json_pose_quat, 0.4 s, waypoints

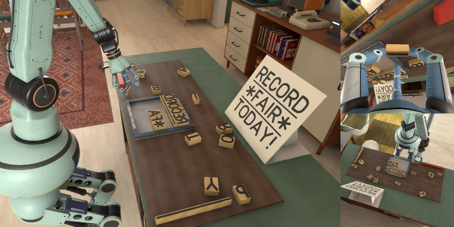R 291 170 865, 30 -16 -94, 84 52 18, 49, tips 0 -35 146, 30 19 147, -24 13 145. Base. Camera 192 -799 1435, 23 77 -60, 96 -28 0
{"arm": {"position": [0.291, 0.170, 0.865], "rotation": [0.174, 0.492, 0.853, 0.006], "gripper": 0.049, "thumb": [0.000, -0.035, 0.146], "index": [0.030, 0.019, 0.147], "middle": [-0.024, 0.013, 0.145]}, "base": [0.000, 0.000, 0.000]}

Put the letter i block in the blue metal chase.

{"arm": {"position": [0.324, 0.098, 0.888], "rotation": [0.169, 0.687, 0.706, -0.036], "gripper": 0.034, "thumb": [0.000, -0.029, 0.145], "index": [0.024, 0.013, 0.145], "middle": [-0.023, 0.013, 0.144]}}
